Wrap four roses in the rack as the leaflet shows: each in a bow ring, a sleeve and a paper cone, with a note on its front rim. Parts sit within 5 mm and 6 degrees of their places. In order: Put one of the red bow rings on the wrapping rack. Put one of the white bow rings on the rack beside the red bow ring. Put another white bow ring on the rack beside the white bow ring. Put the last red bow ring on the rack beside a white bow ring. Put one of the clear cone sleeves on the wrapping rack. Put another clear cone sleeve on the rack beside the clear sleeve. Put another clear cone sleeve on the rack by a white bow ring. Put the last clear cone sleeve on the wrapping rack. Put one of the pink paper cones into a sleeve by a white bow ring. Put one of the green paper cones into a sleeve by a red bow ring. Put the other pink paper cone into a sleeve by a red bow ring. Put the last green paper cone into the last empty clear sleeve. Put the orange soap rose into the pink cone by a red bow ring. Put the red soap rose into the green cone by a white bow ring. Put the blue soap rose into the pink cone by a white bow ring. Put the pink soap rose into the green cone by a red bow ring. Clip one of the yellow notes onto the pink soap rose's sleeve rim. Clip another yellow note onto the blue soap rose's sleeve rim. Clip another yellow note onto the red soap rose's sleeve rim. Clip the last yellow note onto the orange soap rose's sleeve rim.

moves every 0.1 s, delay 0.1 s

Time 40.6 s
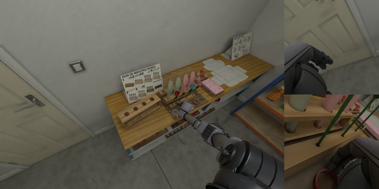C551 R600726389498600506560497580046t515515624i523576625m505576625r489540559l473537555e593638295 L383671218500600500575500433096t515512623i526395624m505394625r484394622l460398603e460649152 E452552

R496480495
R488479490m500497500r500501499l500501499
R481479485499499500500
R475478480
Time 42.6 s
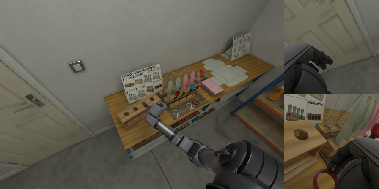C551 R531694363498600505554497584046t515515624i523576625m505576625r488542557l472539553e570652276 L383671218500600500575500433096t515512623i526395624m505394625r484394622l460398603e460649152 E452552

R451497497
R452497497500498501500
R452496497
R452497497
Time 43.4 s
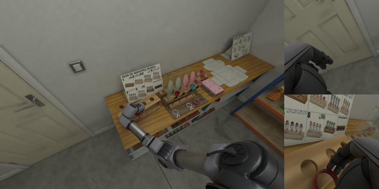C551 R489691360498600505550497586046t515515624i523576625m505576625r488542557l472539553e531647275 L383671218500600500575500433096t515512623i526395624m505394625r484394622l460398603e460649152 E452552

R464505498t502508500m500496499l500500499
R471510499500499501500
R480513500
R487512500
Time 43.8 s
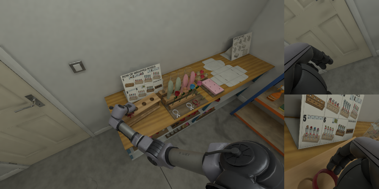C551 R473693360497600505549497587046t516515625i523576625m505575625r488542557l472539552e519641277 L383671218500600500575500433096t515512623i526395624m505394625r484394622l460398603e460649152 E452552

R492508500
R496505500
hold
hold
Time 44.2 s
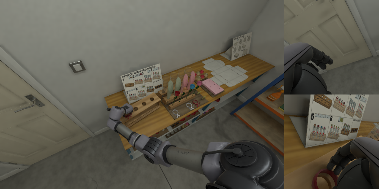C551 R469697359497600504549498587046t516515625i523576625m505575625r488542557l472539552e516639278 L383671218500600500575500433096t515512623i526395624m505394625r484394622l460398603e460649152 E452552

hold
R500501501
R500502501t500508499m500497499
R500503502
R501504501
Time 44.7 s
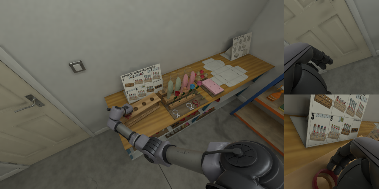C551 R469697360497600505549498587046t516515625i523576625m505575625r488542557l472539552e516639278 L383671218500600500575500433096t515512623i526395624m505394625r484394622l460398603e460649152 E452552

R501504501
R500504500
R500504500
R500503500
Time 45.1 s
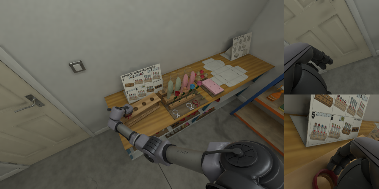C551 R469699360497600505549498587046t515515625i523575625m505575625r488542557l472539552e516638279 L383671218500600500575500433096t515512623i526395624m505394625r484394622l460398603e460649152 E452552

R500503500
hold
R500500500
hold
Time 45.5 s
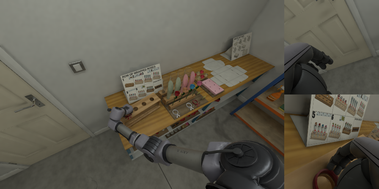C551 R469699360497600505549497587046t515514625i523575625m505575625r488542557l472539552e516638279 L383671218500600500575500433096t515512623i526395624m505394625r484394622l460398603e460649152 E452552

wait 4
Rt500505500i500498500m500499500
Rt500501500i500499500
Rt500499500i500501500m500501500
hold
Rt500499500i500501500m500501500
R500500500t500499500i500501500m500502500
Rt500496500i500504500m500504500
Rt500494500i501509500m500509500r500499503l500499503
Rt500494500i501509500m500509500r500499505l500499505
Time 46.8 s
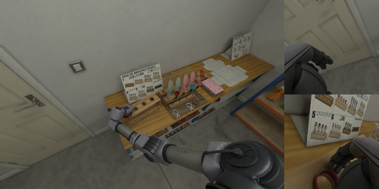C551 R469699360497600504549498587057t515509625i524581625m505581625r488542558l473539553e516638279 L383671218500600500575500433096t515512623i526395624m505394625r484394622l460398603e460649152 E452552

Rr500499506l500499505
Rm500503500r500499505l500499504
Ri500501500
Rr500500502l500500502
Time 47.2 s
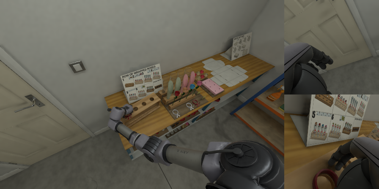C551 R469699360497600505549498587067t515505625i524587625m505587625r489540565l473537558e516638279 L383671218500600500575500433096t515512623i526395624m505394625r484394622l460398603e460649152 E452552

hold
R500498500
R500494500t500501499
R501489500
R502485500
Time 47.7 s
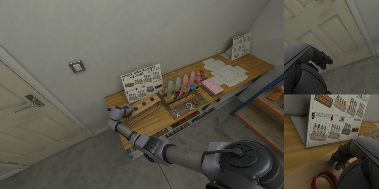C551 R469697360497600505549498587066t515506624i524587625m505587625r489540566l473538560e516638279 L383671218500600500575500433096t515512623i526395624m505394625r484394622l460398603e460649152 E452552

R508485500
R520490501500501499500
R532496501
R541500501500501500500
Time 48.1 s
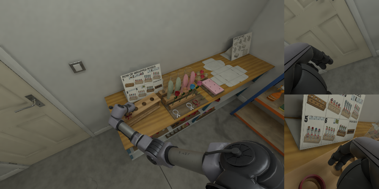C551 R475692361497600505549497587066t515506624i524587625m505587625r489540566l473538560e519641277 L383671218500600500575500433096t515512623i526395624m505394625r484394622l460398603e460649152 E452552

R547502501500502500500
R549502501
R548501502500502500500
R549501502
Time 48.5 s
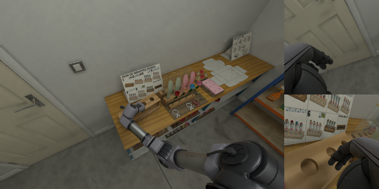C551 R497693361497600505551497586066t515506624i524587625m505587625r489540566l473538560e538650274 L383671218500600500575500433096t515512623i526395624m505394625r484394622l460398603e460649152 E452552

R550502502
R549502501500502499500
R549502501
R549502502500502500500
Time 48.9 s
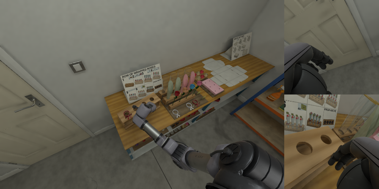C551 R516693362497600505553497585066t515506624i524587625m505587625r489540566l473538560e552653274 L383671218500600500575500433096t515512623i526395624m505394625r484394622l460398603e460649152 E452552

R549502502
R551502502500502500500
R549502502
R548502502500502499500
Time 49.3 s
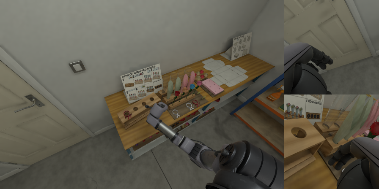C551 R537694363497600505555497583066t515506624i524587625m505587625r489540566l473538560e574652275 L384671218500600500575500433096t515512623i526395624m505394625r484394622l460398603e460649152 E452552

R548503502
R548505503500502500500
R546509506
R544515509500502500500
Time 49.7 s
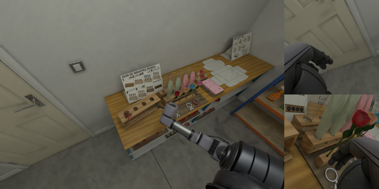C551 R558696364498600505557497582066t515506624i524587625m505587625r489540566l473538560e597644278 L383671218500600500575500433096t515512623i526395624m505394625r484394622l460398603e460649152 E452552

R538522512
R532528515500502500500
R527530517
R523531516500501500500
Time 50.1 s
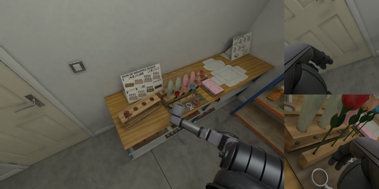C551 R575708371498600505559497581066t515506624i524587625m505588625r489540566l473538560e606637282 L383671218500600500575500433096t515512623i526395624m505394625r484394622l460398603e460649152 E452552

R519530515500501500500
R512526514
R505521512501501499500
R502516509
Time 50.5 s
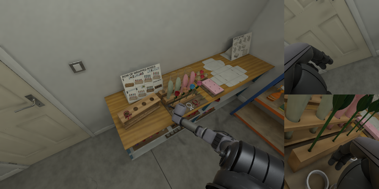C551 R581718376498600505560498580066t515506624i524587625m505588625r489540566l473538560e601639284 L383671218500600500575500433096t515512623i526395624m505394625r484394622l460398603e460649152 E452552

R500511505
hold
hold
hold
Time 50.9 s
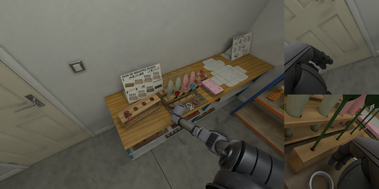C551 R581722378498600505560497580066t515506624i524587625m505587625r489540566l473538560e596642286 L383671218500600500575500433096t515512623i526395624m505394625r484394622l460398603e460649152 E452552

hold
R500501500
R499503501
R499505501500499501500
R499506501
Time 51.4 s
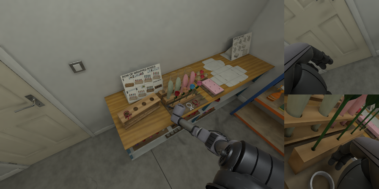C551 R581723378498600506560497580066t515506624i524587625m505587625r489540566l473538560e595642286 L383671218500600500575500433096t515512623i526395624m505394625r484394622l460398603e460649152 E452552

R500506500
R499506500
R499506500
R500505500
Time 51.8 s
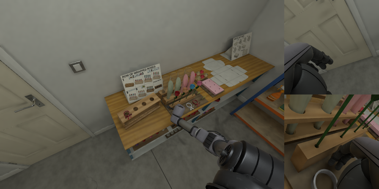C551 R581726378497600505560497580066t515506624i524587625m505588625r489540566l473538560e593643286 L383671218500600500575500433096t515512623i526395624m505394625r484394622l460398603e460649152 E452552

R500505500
R500504500
hold
hold
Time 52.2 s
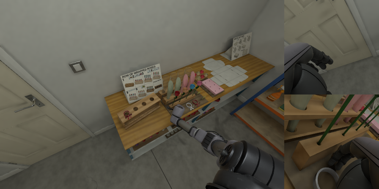C551 R581727379498600505560497580066t515506624i524587625m505588625r489540566l473538560e591643286 L383671218500600500575500433096t515512623i526395624m505394625r484394622l460398603e460649152 E452552

hold
Rt500505500i500497500m500497500
Rt500508500i499493500m500493500
Rt500511500i499490500m500491500
Rt500511500i499490500m500490500
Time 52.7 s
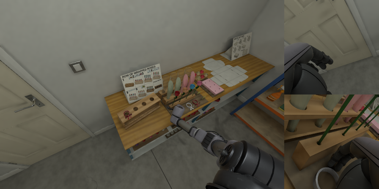C551 R581727378498600505560497580052t515514624i524580625m505581625r489540566l473538560e591643286 L383671218500600500575500433096t515512623i526395624m505394625r484394622l460398603e460649152 E452552

Rt500510500i499490500m500489500
Rt501501500i500499500m500501500
Rt501506499i500499499m500501499r500500497l500500498
R500501500
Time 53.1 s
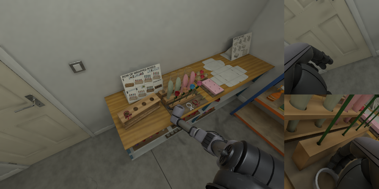C551 R581727379498600505560497580047t515515624i523578626m505577625r489540566l473538559e591643286 L383671218500600500575500433096t515512623i526395624m505394625r484394622l460398603e460649152 E452552

Rt501508499i500495499m500496499r500500497l500500497
Rt500506500r500500497
Rl500500498
Rm500497500r500500497l500500498
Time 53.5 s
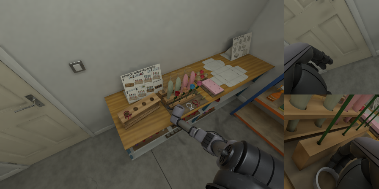C551 R581728379498600505560497580046t515517624i523578625m505577625r489540561l473538556e591643286 L383671218500600500575500433096t515512623i526395624m505394625r484394622l460398603e460649152 E452552

hold
Rt501507499r500501498l500501498
hold
hold
R500495499r500501499l500501499
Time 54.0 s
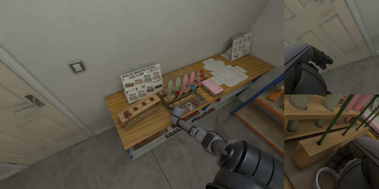C551 R581727379498600505560497580046t515517624i523578625m505577625r488541558l473539553e591643286 L383671218500600500575500433096t515512623i526395624m505394625r484394622l460398603e460649152 E452552

R500490499
R500483498
R497478496
R491475491
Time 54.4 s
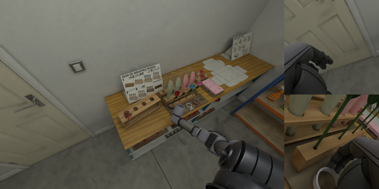C551 R581722378498600506560497580046t515517624i523578625m505577625r488542557l472539553e595642286 L383671218500600500575500433096t515512623i526395624m505394625r484394622l460398603e460649152 E452552

R485473486500499500500
R479470482
R475469480499499500500
R471470481499498500500
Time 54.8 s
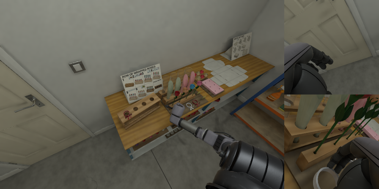C551 R573710371498600506559497581046t515517624i523578625m505577625r488542557l472539553e603639282 L384671218500600500575500433096t515512623i526395624m505394625r484394622l460398603e460649152 E452552

R466472484
R461476488499498500500
R457482494
R453487499500498500500
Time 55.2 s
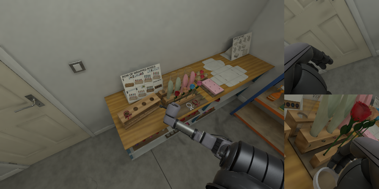C551 R558698365498600505557497582046t515517624i523578625m505577625r488542557l472539553e600642279 L384671218500600500575500433096t515512623i526395624m505394625r484394622l460398603e460649152 E452552

R451491503500498500500
R450493505500498500500
R449494507500498500500
R450495507500497500500
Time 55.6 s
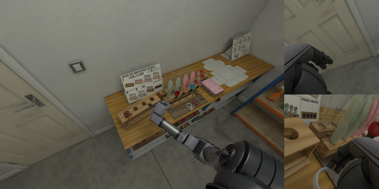C551 R538695366498600505555497584046t515517624i523578625m505577625r488542557l472539553e580650278 L383671218500600500575500433096t515512623i526395624m505394625r484394622l460398603e460649152 E452552

R451495507
R451495507500498500500
R451495508500498500500
R450495507500498501500
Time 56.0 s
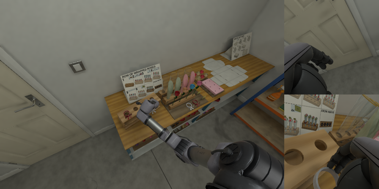C551 R516693369498600505552497585046t515517624i523578625m505577625r488542557l472539553e557651280 L384671218500600500575500433096t515512623i526395624m505394625r484394622l460398603e460649152 E452552

R452495506501498501500
R457499505501498500500
R461504504500498500500
R470509503
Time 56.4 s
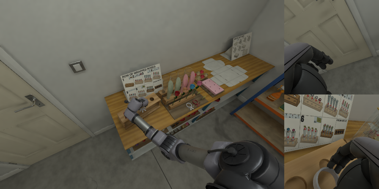C551 R496692372497600505549497587046t515517624i523578625m505577625r488542557l472539553e538647283 L383671218500600500575500433096t515512623i526395624m505394625r484394622l460398603e460649152 E452552

R478512502
R486512501
R491509500
R496505500
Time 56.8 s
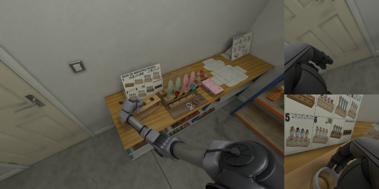C551 R488696372497600505549497587046t515517624i523578625m505577625r488542557l472539553e529643285 L383671218500600500575500433096t515512623i526395624m505394625r484394622l460398603e460649152 E452552

hold
hold
hold
R500502500
R500504500
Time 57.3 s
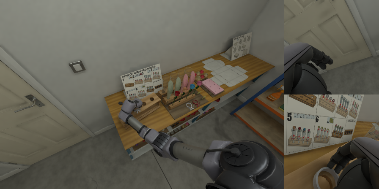C551 R487697372497600505549497587046t515517624i523578625m505577625r488542557l472539553e528643285 L383671218500600500575500433096t515512623i526395624m505394625r484394622l460398603e460649152 E452552

R501505500
R501504500
R500504500
R500504500
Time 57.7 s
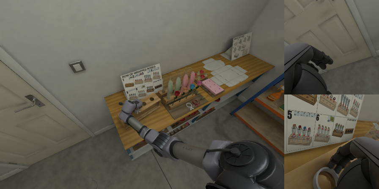C551 R487699372497600505549497587046t515517624i523578625m505577625r488542557l472539553e528643285 L383671218500600500575500433096t515512623i526395624m505394625r484394622l460398603e460649152 E452552

R500503499
hold
R500501500
R500501500
hold
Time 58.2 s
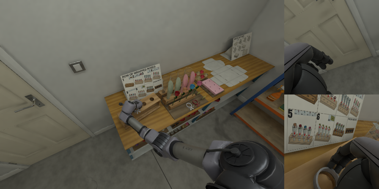C551 R487700372497600505549497587046t515517624i523578625m505577625r488542557l472539553e528643285 L383671218500600500575500433096t515512623i526395624m505394625r484394622l460398603e460649152 E452552

R500500500
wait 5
Rt500504500i500498500m500499500
Rt500501500i500500501m500499500
Rt500499500i500501500m500501500
hold
Rt500499500i500501500m500502500
Rt500499500i500501500
Rt500495500i500505500m500505500
Rt500492500i501508500m500508500r500499504l500499503
Rt500492500m500507500r500498506l500499504
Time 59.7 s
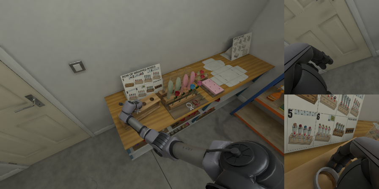C551 R487700372497600505549497587058t515511624i524584625m505584625r488542558l473539553e528642285 L383671218500600500575500433096t515512623i526395624m505394625r484394622l460398603e460649152 E452552

Rr500498506l500499505
Rr500499504l500499504
hold
Rr500500502
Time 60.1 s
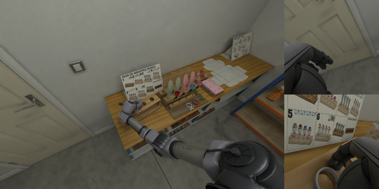C551 R487700372497600505549497587067t515506624i524588625m505587625r489540565l473538559e528642285 L383671218500600500575500433096t515512623i526395624m505394625r484394622l460398603e460649152 E452552

hold
R500498500
R500493499
R501489499
R502485500
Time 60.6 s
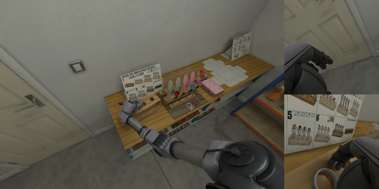C551 R487697372497600505549497587067t514506624i524588625m505587625r489540566l473538559e528643285 L383671218500600500575500433096t515512623i526395624m505394625r484394622l460398603e460649152 E452552

R510486500
R521490499
R533497496500501499500
R540500495500502500500
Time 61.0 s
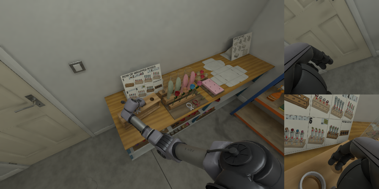C551 R494693372497600505549497587067t515506624i524588625m505587625r489540566l473538559e533645284 L383671218500600500575500433096t515512623i526395624m505394625r484394622l460398603e460649152 E452552

R544501496500502500500
R546502496500502500500
R547502495
R548502494500502500500
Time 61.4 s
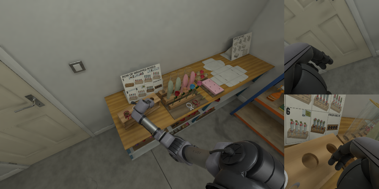C551 R512693370497600505551497586067t515506624i524588625m505587625r489540566l473538559e548650281 L383671218500600500575500433096t515512623i526395624m505394625r484394622l460398603e460649152 E452552

R549502494
R548502495499502499500
R548502495
R548502495500502500500
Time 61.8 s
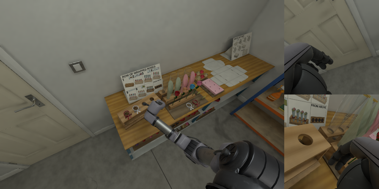C551 R533694368497600505554497584067t515506624i524588625m505587625r489540566l473538559e569651279 L383671218500600500575500433096t515512623i526395624m505394625r484394622l460398603e460649152 E452552

R548503495500502500500
R547504495500502500500
R545507497500502500500
R544510499500502500500
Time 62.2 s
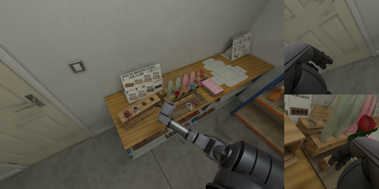C551 R554696365497600505556497583067t515506624i524588625m505587625r489540566l473538559e593646279 L383671218500600500575500433096t515512623i526395624m505394625r484394622l460398603e460649152 E452552

R541514502500502500500
R539518505
R534522506500502500500
R530524507
